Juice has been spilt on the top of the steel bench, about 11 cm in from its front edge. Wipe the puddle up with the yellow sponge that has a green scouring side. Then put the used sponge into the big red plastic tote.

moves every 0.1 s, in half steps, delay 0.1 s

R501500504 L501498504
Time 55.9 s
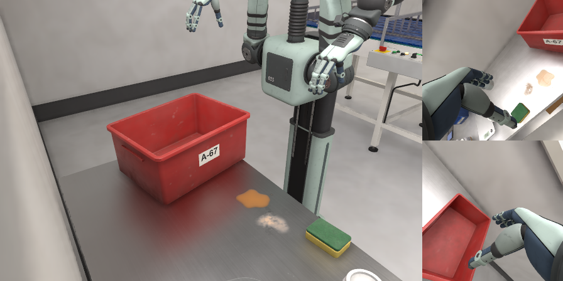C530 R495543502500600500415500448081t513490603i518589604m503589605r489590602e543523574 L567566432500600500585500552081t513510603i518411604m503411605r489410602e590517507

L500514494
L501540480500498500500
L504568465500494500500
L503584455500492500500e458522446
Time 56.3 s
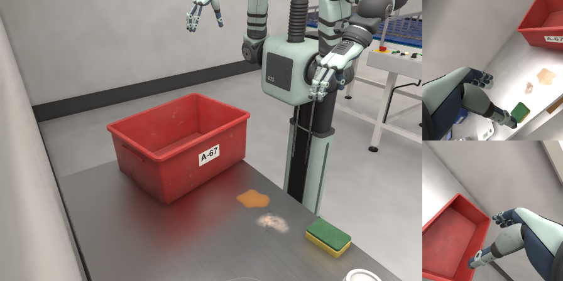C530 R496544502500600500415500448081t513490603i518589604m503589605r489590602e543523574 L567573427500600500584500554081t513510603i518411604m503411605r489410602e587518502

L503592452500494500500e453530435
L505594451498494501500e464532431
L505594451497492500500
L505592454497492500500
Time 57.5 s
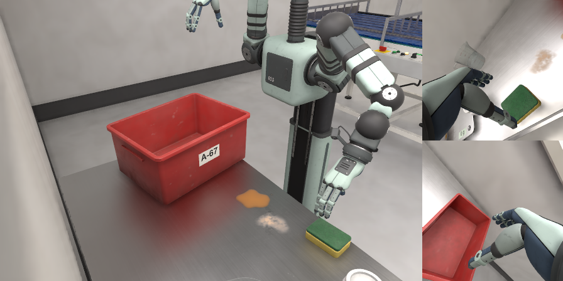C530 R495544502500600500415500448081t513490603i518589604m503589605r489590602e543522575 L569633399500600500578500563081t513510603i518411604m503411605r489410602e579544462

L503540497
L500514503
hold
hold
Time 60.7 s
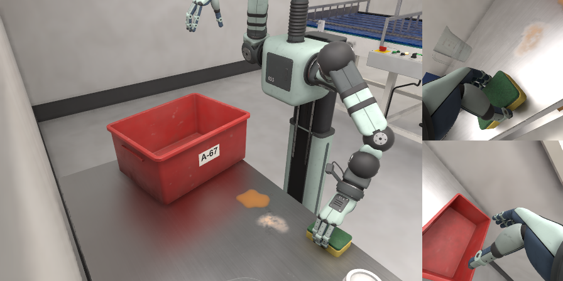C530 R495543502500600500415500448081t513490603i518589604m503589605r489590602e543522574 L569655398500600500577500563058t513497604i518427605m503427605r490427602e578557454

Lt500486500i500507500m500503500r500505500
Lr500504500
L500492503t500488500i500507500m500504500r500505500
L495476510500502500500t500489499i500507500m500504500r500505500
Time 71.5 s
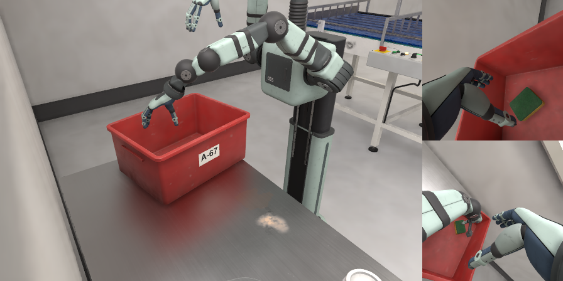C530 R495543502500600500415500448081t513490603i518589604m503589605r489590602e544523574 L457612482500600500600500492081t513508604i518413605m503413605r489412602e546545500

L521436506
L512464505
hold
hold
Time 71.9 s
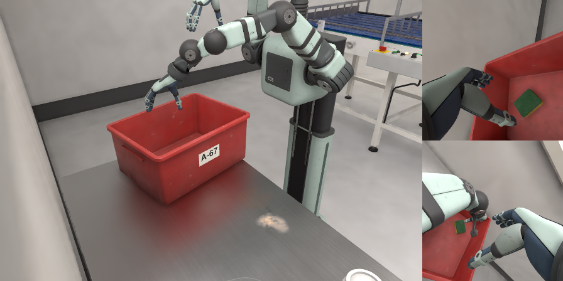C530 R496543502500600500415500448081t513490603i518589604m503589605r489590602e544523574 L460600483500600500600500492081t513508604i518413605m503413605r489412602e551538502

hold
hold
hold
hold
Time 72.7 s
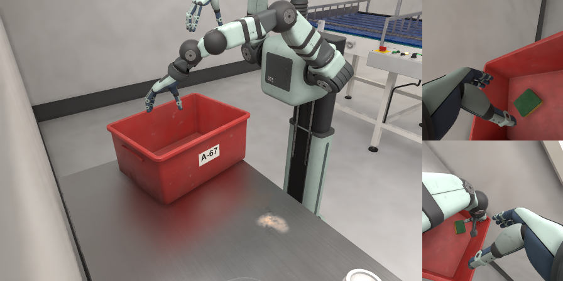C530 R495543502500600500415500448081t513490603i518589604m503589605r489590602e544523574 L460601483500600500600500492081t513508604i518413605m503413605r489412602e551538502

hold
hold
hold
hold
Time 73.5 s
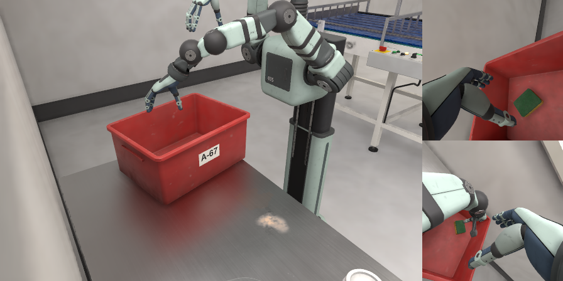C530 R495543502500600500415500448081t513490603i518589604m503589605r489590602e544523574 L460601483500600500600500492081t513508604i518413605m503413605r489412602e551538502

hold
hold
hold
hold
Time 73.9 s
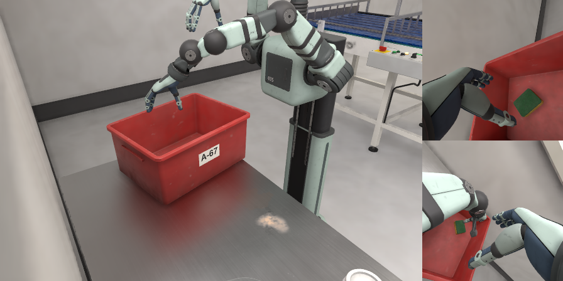C530 R495543502500600500415500448081t513490603i518589604m503589605r489590602e544523574 L460601483500600500600500492081t513508604i518413605m503413605r489412602e551538502

done
